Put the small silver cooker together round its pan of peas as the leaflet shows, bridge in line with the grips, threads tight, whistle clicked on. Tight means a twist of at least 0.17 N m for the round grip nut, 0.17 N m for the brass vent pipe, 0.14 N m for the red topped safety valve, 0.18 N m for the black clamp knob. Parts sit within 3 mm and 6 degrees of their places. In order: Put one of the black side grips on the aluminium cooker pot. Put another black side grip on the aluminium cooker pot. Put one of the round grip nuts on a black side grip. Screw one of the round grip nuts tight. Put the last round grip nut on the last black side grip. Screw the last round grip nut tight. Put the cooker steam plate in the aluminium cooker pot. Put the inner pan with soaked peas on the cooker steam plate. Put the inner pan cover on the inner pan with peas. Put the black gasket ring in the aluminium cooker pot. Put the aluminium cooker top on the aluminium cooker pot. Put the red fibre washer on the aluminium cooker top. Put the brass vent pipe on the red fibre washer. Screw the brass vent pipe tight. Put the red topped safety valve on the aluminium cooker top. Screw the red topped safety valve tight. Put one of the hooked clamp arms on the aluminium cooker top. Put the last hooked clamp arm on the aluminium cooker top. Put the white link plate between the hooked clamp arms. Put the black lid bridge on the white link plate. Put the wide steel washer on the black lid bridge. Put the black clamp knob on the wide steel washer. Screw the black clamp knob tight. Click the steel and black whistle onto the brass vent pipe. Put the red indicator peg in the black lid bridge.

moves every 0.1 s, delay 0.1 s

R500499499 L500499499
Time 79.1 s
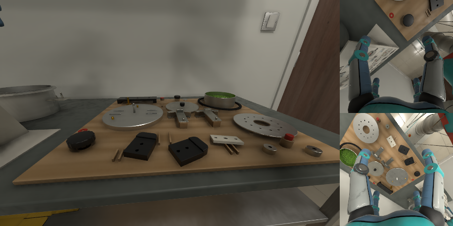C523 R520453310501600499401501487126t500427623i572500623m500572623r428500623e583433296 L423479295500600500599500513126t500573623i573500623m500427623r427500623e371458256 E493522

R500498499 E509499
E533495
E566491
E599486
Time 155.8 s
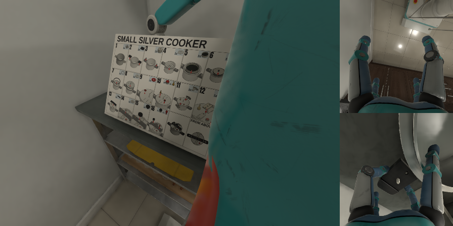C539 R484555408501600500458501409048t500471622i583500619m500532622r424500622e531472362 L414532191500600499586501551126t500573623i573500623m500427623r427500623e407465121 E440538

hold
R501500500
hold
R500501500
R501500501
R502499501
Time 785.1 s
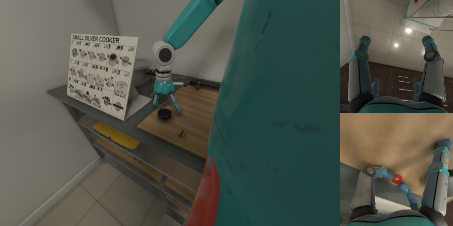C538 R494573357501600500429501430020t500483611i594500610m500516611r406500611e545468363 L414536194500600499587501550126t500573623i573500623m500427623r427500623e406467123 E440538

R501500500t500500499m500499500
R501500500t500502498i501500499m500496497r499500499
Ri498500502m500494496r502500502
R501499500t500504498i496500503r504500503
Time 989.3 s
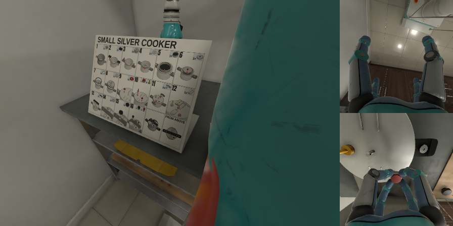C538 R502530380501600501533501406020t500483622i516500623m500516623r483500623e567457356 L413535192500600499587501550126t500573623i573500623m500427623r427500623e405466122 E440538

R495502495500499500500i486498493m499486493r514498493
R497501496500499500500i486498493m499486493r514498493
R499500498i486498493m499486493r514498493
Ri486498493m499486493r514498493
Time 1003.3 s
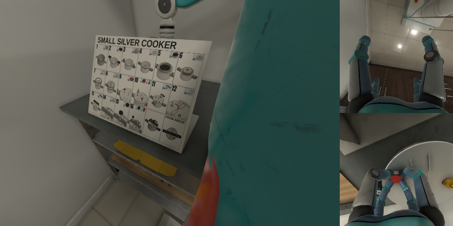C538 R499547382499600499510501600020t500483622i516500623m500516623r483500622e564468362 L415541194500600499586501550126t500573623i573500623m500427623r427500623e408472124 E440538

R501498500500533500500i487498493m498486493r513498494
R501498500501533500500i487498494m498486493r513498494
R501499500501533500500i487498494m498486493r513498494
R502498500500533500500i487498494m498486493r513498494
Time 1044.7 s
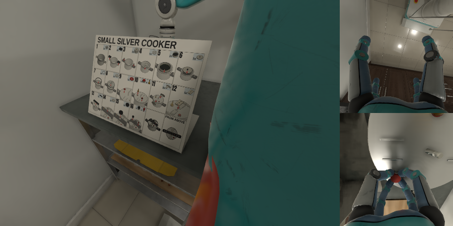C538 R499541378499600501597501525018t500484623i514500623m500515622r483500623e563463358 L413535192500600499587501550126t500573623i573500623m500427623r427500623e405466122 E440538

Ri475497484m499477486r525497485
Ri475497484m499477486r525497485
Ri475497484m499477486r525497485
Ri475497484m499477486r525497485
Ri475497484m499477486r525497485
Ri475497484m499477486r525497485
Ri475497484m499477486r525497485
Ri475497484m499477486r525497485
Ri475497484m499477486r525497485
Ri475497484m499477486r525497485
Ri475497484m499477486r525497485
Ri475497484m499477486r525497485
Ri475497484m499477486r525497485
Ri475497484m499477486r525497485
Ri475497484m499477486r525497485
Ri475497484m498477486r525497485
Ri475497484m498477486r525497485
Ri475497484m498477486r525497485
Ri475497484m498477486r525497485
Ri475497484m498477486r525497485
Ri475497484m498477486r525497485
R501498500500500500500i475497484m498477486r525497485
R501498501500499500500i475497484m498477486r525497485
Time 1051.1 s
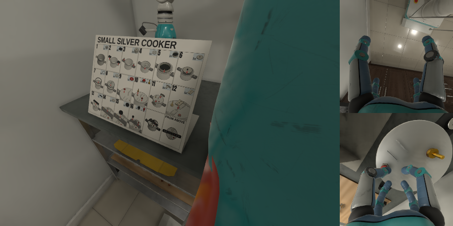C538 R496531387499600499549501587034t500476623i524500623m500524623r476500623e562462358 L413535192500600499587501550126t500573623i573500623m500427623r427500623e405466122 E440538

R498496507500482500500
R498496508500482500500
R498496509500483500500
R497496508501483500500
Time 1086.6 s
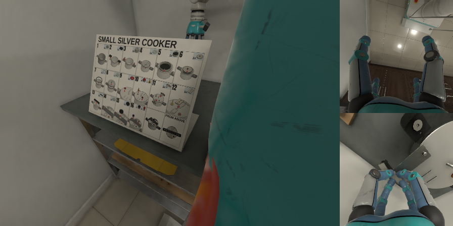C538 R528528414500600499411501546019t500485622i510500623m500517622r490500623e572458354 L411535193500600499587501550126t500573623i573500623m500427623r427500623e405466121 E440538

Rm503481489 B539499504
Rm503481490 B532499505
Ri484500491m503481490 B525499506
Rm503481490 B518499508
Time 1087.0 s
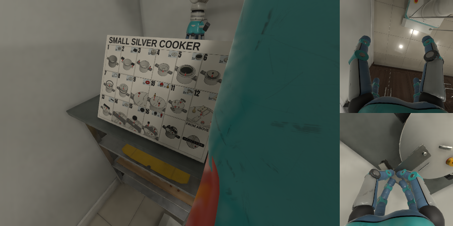C538 R533528413500600498411501546019t500485622i510500623m500517622r490500623e576458354 L416535192500600499587501550126t500573623i573500623m500427623r427500623e409466121 E440538

Rm503481489 B511499508
Rm503481489 B505499507
Rm503481489
Rt501513493m503481489
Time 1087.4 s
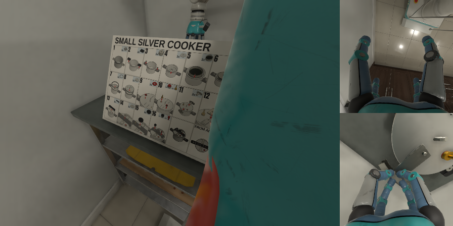C539 R531528413500600499411501546019t500485622i510500623m500517622r490500623e573458355 L415535192500600499587501550126t500573623i573500623m500427623r427500623e407466122 E440538

Rt501513493m503481489
Rt501513493m503481489
Rt501513493i484500490m503481489
Rt501513493m503481489
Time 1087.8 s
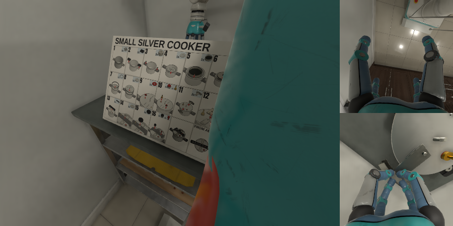C539 R531528413500600499411501546019t500485622i510500623m500517622r490500623e573458356 L414536193500600499587501550126t500573623i573500623m500427623r427500623e406466122 E440538

Rt501513493m503481490
Rt501513493m503481490
Rt501513493m503481490
Rt501513493m503481490
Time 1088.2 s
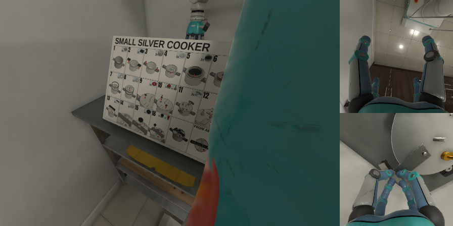C539 R531528413500600499411501546019t500485622i510500623m500517622r490500623e573458356 L414536192500600499587501550126t500573623i573500623m500427623r427500623e406466122 E440538

Rt501513493m503481490r519500489
Rt501513493m503481490
Rt501513493m503481490
Rt501513493m503481490
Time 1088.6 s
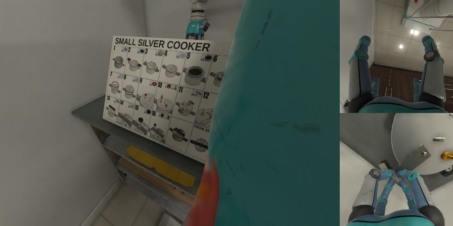C539 R531528413500600499411501546019t500485622i510500623m500517622r490500623e573458356 L414535192500600499587501550126t500573623i573500623m500427623r427500623e406466122 E440538

Rt501513493m503481490
R500499500t501513493m503481490
R499500500t501513493m503481490
R497501500t501513493m503481490
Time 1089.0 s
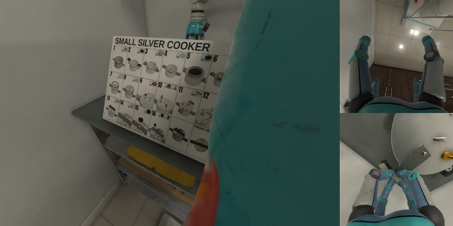C539 R531529413500600499411501546019t500485622i510500623m500517622r490500623e573458356 L414535192500600499587501550126t500573623i573500623m500427623r427500623e406466122 E440538

R496502500t501513493m503481490
R496502499t501513493m503481490
R496502499500499500500t501513493m503481490
R496502500t501513493m503481490
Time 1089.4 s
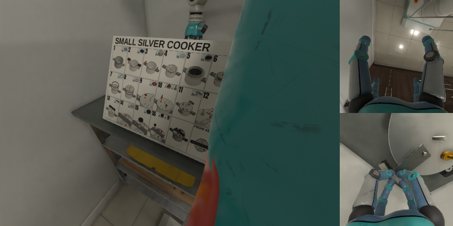C539 R529531413500600499411501545019t500485622i510500623m500517622r490500623e571460356 L414535192500600499587501550126t500573623i573500623m500427623r427500623e406466122 E440538

R497503500t501513493m503481490
R497503499t501513493i484500491m503481490
R498503499t501513493m503481489
R498503499t501513493m503481489
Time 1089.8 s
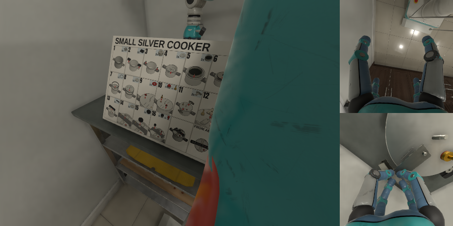C539 R528532413500600499411501545019t500485622i510500623m500517622r490500623e571461357 L414535192500600499587501550126t500573623i573500623m500427623r427500623e406466122 E440538

R499503500m503481489
R499504500t501513493m503481490
R500504499t501513493m504481490
R500504499t501513493m504481490
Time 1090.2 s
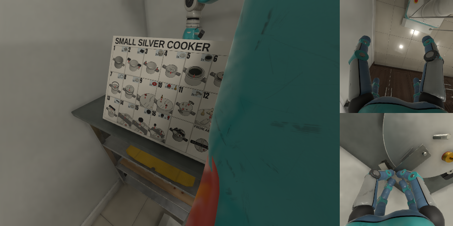C539 R527535413500600498411501545019t500485622i510500623m500517622r490500623e570463357 L414535192500600499587501550126t500573623i573500623m500427623r427500623e406466122 E440538

R499503499m504481489
R499503500m504481489
R500502500m504481489
Rt501513493m504481490r518500489
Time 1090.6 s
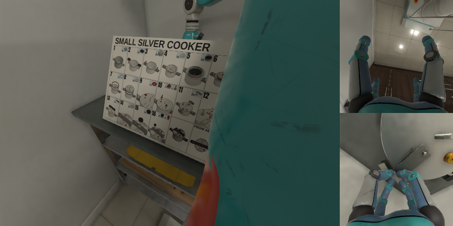C539 R526537413500600499411501545019t500485622i510500623m500517622r490500623e569464358 L414535192500600499587501550126t500573623i573500623m500427623r427500623e406466122 E440538

Rt501513493m504481490
Rt501513493m504481490
Rt501513493m504481489
Rt501513493m504481489
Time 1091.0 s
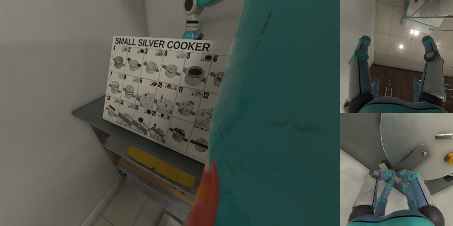C539 R527537413500600499411501545019t500485622i510500623m500517622r490500623e569464358 L414535192500600499587501550126t500573623i573500623m500427623r427500623e406466122 E440538

Rt501513493m504481489
Rt501513493m504481489
Rt501513493m504481489
R500499500t501513493m504481489
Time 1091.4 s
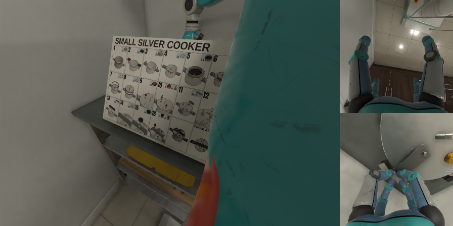C539 R527537413500600499411501545019t500485622i510500623m500517622r490500623e569464358 L414535192500600499587501550126t500573623i573500623m500427623r427500623e406466122 E440538

R500499499500499500500t501513493m504481489
R500500499t501513493m504481489
R500501499501499500500t501513493m504481489
R499502499t501513493m504481489
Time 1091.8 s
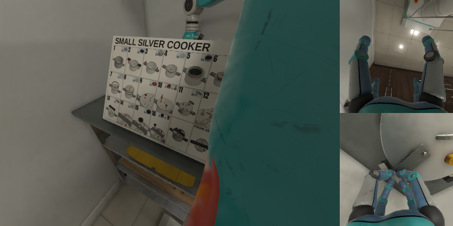C539 R526538413500600499410501544019t500485622i510500623m500517622r490500623e569464358 L414535192500600499587501550126t500573623i573500623m500427623r427500623e406466122 E440538

R500502500500499500500t501513493m504481489
R500502500t501513493m504481489
R500501500500499500500t501513493m504481489
R500500500t501513492m504481489
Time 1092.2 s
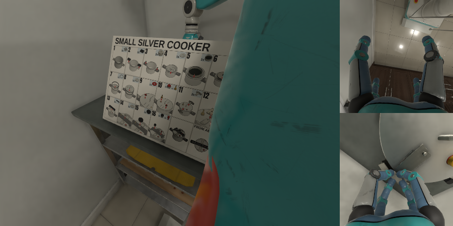C539 R526540413500600499410501543019t500485622i510500623m500517622r490500623e569465358 L414535192500600499587501550126t500573623i573500623m500427623r427500623e406466122 E440538

Rt501513492m504481489
Rt501513493i483500490m504481489
Rt501513493m504481489
R500498499t501513493m504481489
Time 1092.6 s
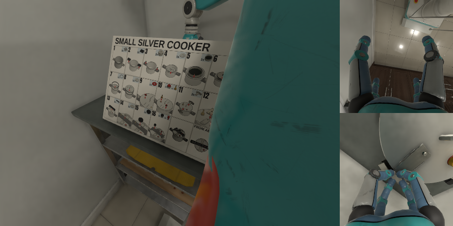C539 R526540413500600499409501542019t500485622i510500623m500517622r490500623e569466358 L414535192500600499587501550126t500573623i573500623m500427623r427500623e406466122 E440538

Rt501513493m504481489
Rt501513493m504481489
Rt501513493m504481489
Rt501513493m504481489
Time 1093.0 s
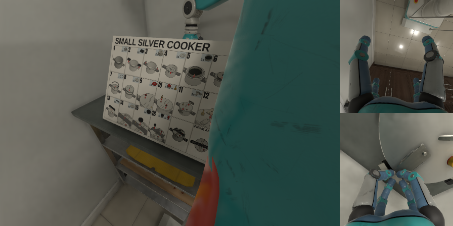C539 R526540413500600499409501542019t500485622i510500623m500517622r490500623e569465358 L414535192500600499587501550126t500573623i573500623m500427623r427500623e406466122 E440538

Rt501513493m504481489
Rt501513493m504481489
R500499500t501513493m504481489
Rt501513493m504481489
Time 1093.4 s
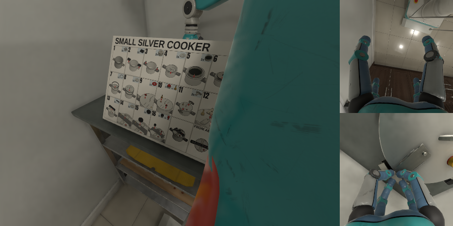C539 R526540413500600499409501542019t500485622i510500623m500517622r490500623e569465358 L414535192500600499587501550126t500573623i573500623m500427623r427500623e406466122 E440538

Rt501513493m504481489
R500499499t501513493m504481489
Rt501513493m504481489
R500500499t501513493m504481489
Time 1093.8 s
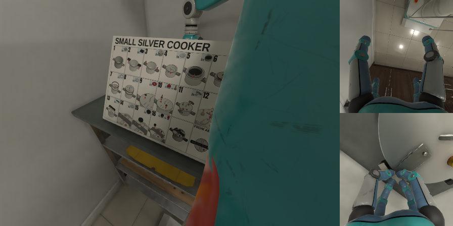C539 R526540413500600499409501542019t500485622i510500623m500517622r490500623e569466358 L414535192500600499587501550126t500573623i573500623m500427623r427500623e406466122 E440538

R500500500t501513493m504481489
R501498500t501513493m504481489
R500498499t501513493m504481489
Rt501513493m504481489
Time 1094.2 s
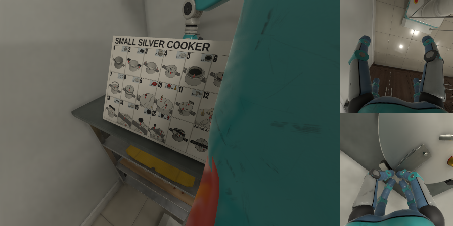C539 R526540413500600499409501542019t500485622i510500623m500517622r490500623e569466358 L414535192500600499587501550126t500573623i573500623m500427623r427500623e406466122 E440538

Rt501513493m504481489
Rt501513493m504481489
Rt501513493m504481489
Rt501513493m504481489
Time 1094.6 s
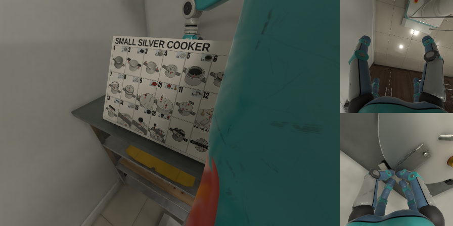C539 R526540413500600499409501543019t500485622i510500623m500517622r490500623e569466358 L414535192500600499587501550126t500573623i573500623m500427623r427500623e406466122 E440538

Rt501513493m504481489
Rt501513493m504481489
Rt501513493m504481489
Rt501513493m505481489
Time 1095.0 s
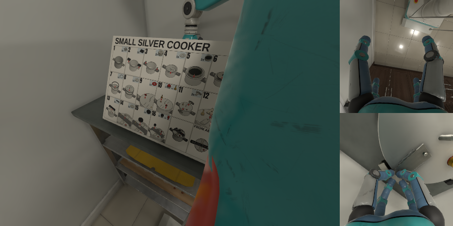C539 R526540413500600499409501543019t500485622i510500623m500517622r490500623e569466358 L414535192500600499587501550126t500573623i573500623m500427623r427500623e406466122 E440538

Rt501513493m505481489
Rt501513493m505481489
R501499500t501513493m505481489
Rt501513493m505481489
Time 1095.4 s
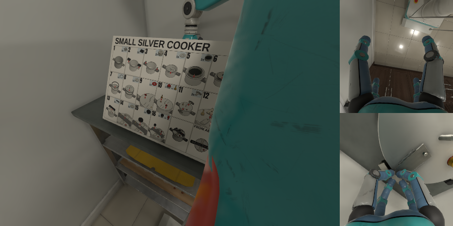C539 R526540413500600499409501542019t500485622i510500623m500517622r490500623e569466358 L414535192500600499587501550126t500573623i573500623m500427623r427500623e406466122 E440538

Rt501513493m505481489
Rt501513493m505481489
Rt501513493m505481489
Rt501513493m505481489
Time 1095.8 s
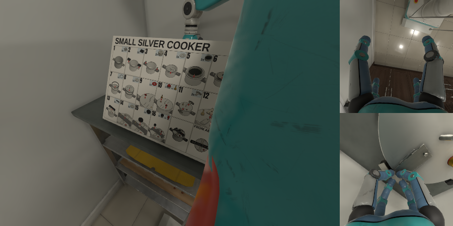C539 R526540413500600499409501543019t500485622i510500623m500517622r490500623e569466358 L414535192500600499587501550126t500573623i573500623m500427623r427500623e406466122 E440538

Rt501513493m505481489
Rt501513493m505481489
Rt501513493m505481489
R500499500t501513493m505480489
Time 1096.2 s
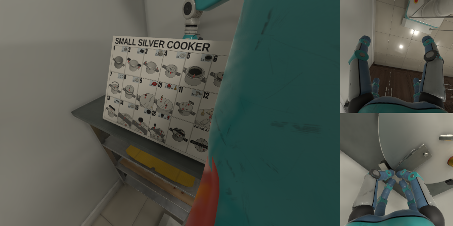C539 R526540413500600499409501543019t500485622i510500623m500517622r490500623e569466358 L414535192500600499587501550126t500573623i573500623m500427623r427500623e406466122 E440538

Rt501513493m505480489
Rt501513493m505480489
Rt501513493m505481489
Rt501513493m505481489
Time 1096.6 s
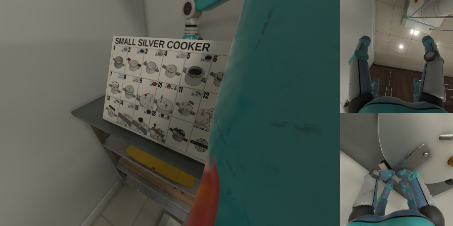C539 R526540413500600499410501543019t500485622i510500623m500517622r490500623e569466358 L414535192500600499587501550126t500573623i573500623m500427623r427500623e406466122 E440538

R500499499t501513493m505480489
R500500498t501513493m505480489
Rt501513493m505480489
R501498498t501513493m505480489
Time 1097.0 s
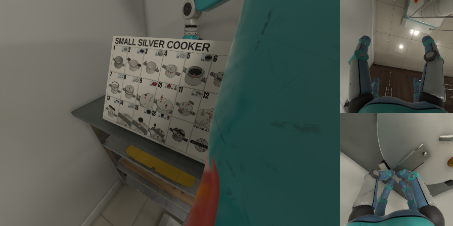C539 R525541413500600499409501542019t500485622i510500623m500517622r490500623e569466358 L414535192500600499587501550126t500573623i573500623m500427623r427500623e406466122 E440538

Rt501513493m505480488
R500498498t501513493m505480488
Rt501513493m505480488
R500497498t501513493m505481489
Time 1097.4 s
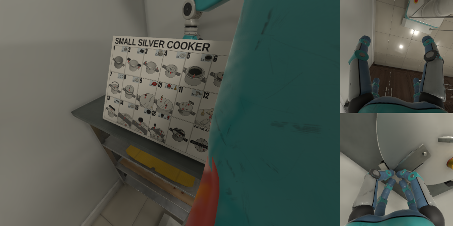C539 R525541412500600499409501542019t500485622i510500623m500516622r490500623e569466358 L414535192500600499587501550126t500573623i573500623m500427623r427500623e406466122 E440538

R500497498t501513493m505481489
R499497498t501513493m505481489
R499498498t501513493m505481489
R500498498t501513493m505481489
